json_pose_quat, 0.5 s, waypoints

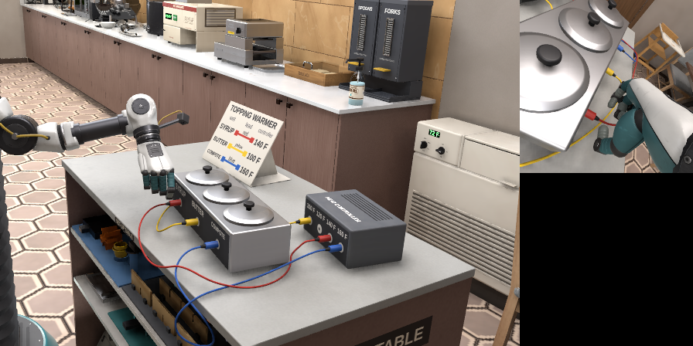R 544 -443 59, 6 1 -100, 9 -100 -1, 19, tips 17 23 106, 17 71 108, 6 43 74, -10 40 66, -21 39 59. Base. Camera 271 -1777 600, 34 88 -33, 94 -35 5
{"arm": {"position": [0.544, -0.443, 0.059], "rotation": [0.004, -0.998, -0.047, -0.029], "gripper": 0.019, "thumb": [0.017, 0.023, 0.106], "index": [0.017, 0.071, 0.108], "middle": [0.006, 0.043, 0.074], "ring": [-0.010, 0.040, 0.066], "little": [-0.021, 0.039, 0.059]}, "base": [0.000, 0.000, 0.000]}

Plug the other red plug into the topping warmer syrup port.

{"arm": {"position": [0.544, -0.444, 0.065], "rotation": [0.004, -0.999, -0.046, -0.028], "thumb": [0.016, 0.022, 0.106], "little": [-0.021, 0.039, 0.060]}, "base": [0.000, 0.000, 0.001]}
